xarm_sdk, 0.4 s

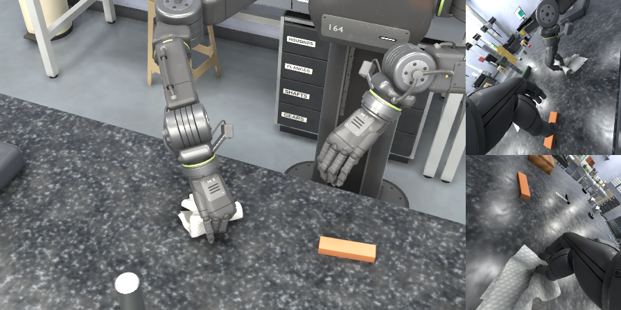R 639 -133 26, -9 -13 -99, 57 81 -16, 0, tips 11 32 104, 19 42 105, 2 41 106, -11 38 102, -23 69 92. L 539 55 148, 0 0 -100, -81 59 0, 49, tips 13 -8 104, 18 -70 105, 3 -70 105, -10 -70 102, -23 -72 92. Camera 1239 143 836, -66 -27 -70, -38 93 0
right.set_servo_cartesian([639.3, -133.0, 25.5, -171.0, 0.0, 145.0])
right.set_gripper_position(0)
right.move_thumb(11.4, 32.2, 104.2)
right.move_index(19.2, 41.8, 105.4)
right.move_middle(1.6, 41.3, 105.7)
right.move_ring(-10.6, 38.2, 102.4)
right.move_little(-23.3, 69.2, 91.9)
left.set_servo_cartesian([539.3, 54.6, 147.5, 180.0, 0.2, -126.1])
left.set_gripper_position(517)
left.move_thumb(12.8, -8.4, 104.4)
left.move_index(18.0, -70.1, 105.0)
left.move_middle(3.4, -70.0, 105.5)
left.move_ring(-10.5, -70.1, 102.4)
left.move_little(-23.3, -71.8, 91.7)

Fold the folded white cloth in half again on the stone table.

right.set_servo_cartesian([640.4, -131.4, 24.8, -171.8, 0.0, 145.0])
right.move_thumb(15.4, 54.1, 94.2)
right.move_index(15.9, 28.4, 99.5)
right.move_middle(3.7, 34.7, 102.0)
right.move_ring(-10.6, 39.7, 102.4)
left.set_gripper_position(521)
left.move_thumb(12.9, -8.5, 104.4)
left.move_middle(3.4, -70.2, 105.5)
left.move_ring(-10.5, -70.3, 102.4)
left.move_little(-23.5, -71.9, 92.1)
